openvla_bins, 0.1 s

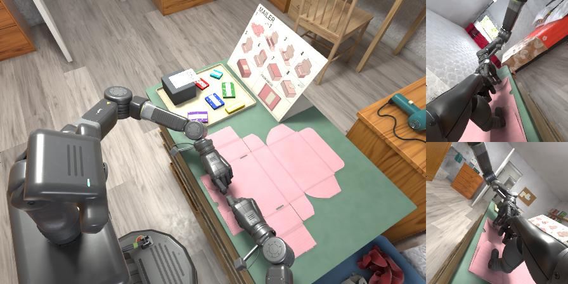R 66 227 873, -24 11 96, -44 -90 -1, 19, tips 16 23 106, 17 71 108, 6 43 74, -9 40 66, -21 39 60. L 25 167 910, 26 83 49, -43 -36 83, 19, tips 15 -23 106, 17 -71 107, 6 -44 74, -10 -40 66, -21 -39 60. Base. Camera 876, 0 -55 -84

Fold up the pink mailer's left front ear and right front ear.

132 128 120 116 132 126 54 128 128 128 128 128 128 128 128 128 128 128 128 128 128 128 126 119 125 139 122 132 52 129 128 129 128 128 128 128 128 128 128 128 128 128 128 128 128 128 128
